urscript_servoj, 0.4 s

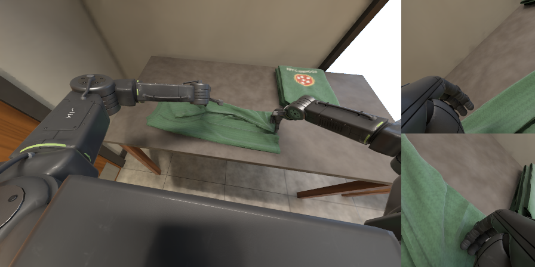R joints 76 52 -104 86 63 -46 48, 564 -294 17, -20 0 -98, 98 0 -20, 52, tips 6 -12 102, 17 52 104, 4 53 104, -11 57 102, -24 59 92. L joints 76 29 -96 98 28 -69 86, 589 57 102, 17 0 -98, -98 0 -17, 35, tips 13 -15 105, 18 -63 105, 3 -63 105, -10 -64 102, -23 -65 92. Torso joints 753. Base. Camera 120 10 587, 50 8 -86, 16 -99 0
servoj([1.3343, 0.9160, -1.8147, 1.4941, 1.0912, -0.7959, 0.8347]) # right
rq_move(91) # right
set_thumb([0.006, -0.012, 0.102]) # right
set_index([0.017, 0.052, 0.104]) # right
set_middle([0.004, 0.053, 0.104]) # right
set_ring([-0.011, 0.057, 0.102]) # right
set_little([-0.024, 0.059, 0.092]) # right
servoj([1.3292, 0.4989, -1.6837, 1.7171, 0.4836, -1.2092, 1.4955]) # left
rq_move(144) # left
set_thumb([0.013, -0.015, 0.105]) # left
set_index([0.018, -0.063, 0.105]) # left
set_middle([0.003, -0.063, 0.105]) # left
set_ring([-0.010, -0.064, 0.102]) # left
set_little([-0.023, -0.065, 0.092]) # left
set_torso([0.753])
set_base([0.000, 0.000, 0.0000])

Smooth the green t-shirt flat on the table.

servoj([1.3408, 0.9678, -1.7979, 1.5754, 0.9853, -0.7781, 0.9144]) # right
rq_move(119) # right
set_thumb([0.013, 0.009, 0.104]) # right
set_index([0.017, 0.063, 0.105]) # right
set_middle([0.004, 0.063, 0.105]) # right
set_ring([-0.011, 0.063, 0.102]) # right
set_little([-0.023, 0.065, 0.092]) # right
servoj([1.2963, 0.4586, -1.6955, 1.7282, 0.3664, -1.2451, 1.5682]) # left
rq_move(112) # left
set_thumb([0.013, -0.010, 0.105]) # left
set_index([0.018, -0.068, 0.105]) # left
set_middle([0.003, -0.068, 0.105]) # left
set_ring([-0.010, -0.069, 0.102]) # left
set_little([-0.023, -0.071, 0.092]) # left
set_base([0.000, 0.000, 0.0002])
